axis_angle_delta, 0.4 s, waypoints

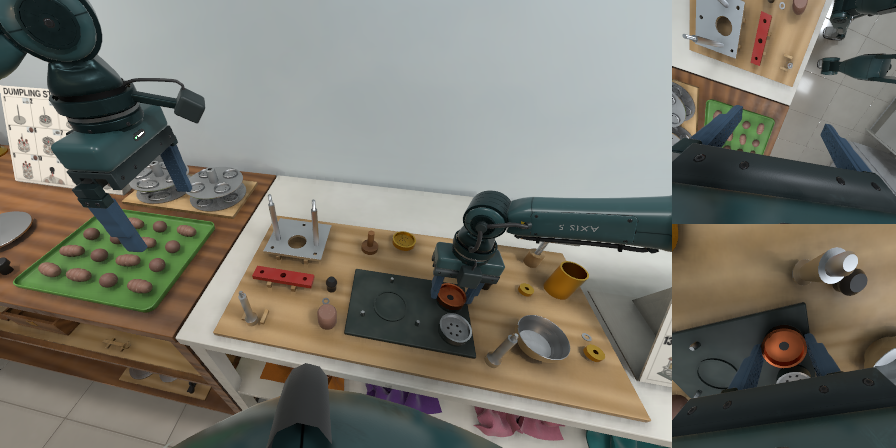R 412 -275 44, -5 1 -100, -27 -96 0, 57. L 418 201 302, 1 0 -100, -99 17 -1, 110. Base. Camera 112 -7 541, 73 -7 -68, -9 -100 0

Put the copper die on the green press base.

right position: -0.2 0.0 -0.3; rotation: -0.25 -0.96 -0.15 3.1; gripper: 4.8
left position: 0.0 0.0 0.0
base: 0.0 0.0 0.0
